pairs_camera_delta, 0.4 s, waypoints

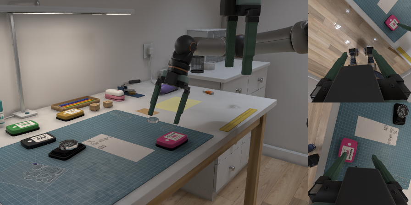R 30 42 918, -30 96 2, -87 -28 41, 80. L 173 -78 612, 0 96 28, -13 -28 95, 80. Camera 1129, 0 -96 -28

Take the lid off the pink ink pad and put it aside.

R: position x=+8 y=+10 z=-49 rotation rx=+4.2 ry=+12.4 rz=-9.5 | L: position x=+0 y=+0 z=+0
